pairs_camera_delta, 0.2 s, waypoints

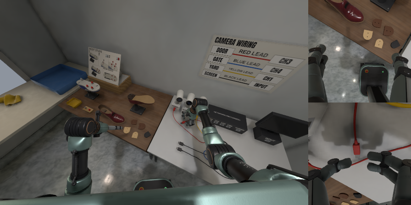R 254 151 843, -17 62 77, 37 76 -53, 27, tips 0 -23 130, 12 21 131, -12 21 131. L -270 152 597, -2 28 96, 100 -4 4, 126, tips 0 75 145, 12 -74 147, -12 -74 147. Base. Camera 786, 0 -65 -76

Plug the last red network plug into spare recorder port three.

R: position x=+1 y=+3 z=+11 rotation rx=+0.0 ry=-0.2 rz=-0.2 grip=+1 thumb thumb_x=+0 thumb_y=+0 thumb_z=+0 index index_x=+0 index_y=+0 index_z=+0 middle middle_x=+0 middle_y=+0 middle_z=+0 | L: position x=+0 y=+0 z=+0 index index_x=+0 index_y=+0 index_z=+0 middle middle_x=+0 middle_y=+0 middle_z=+0 | base forward=+0 left=+0 turn_left=+0.0
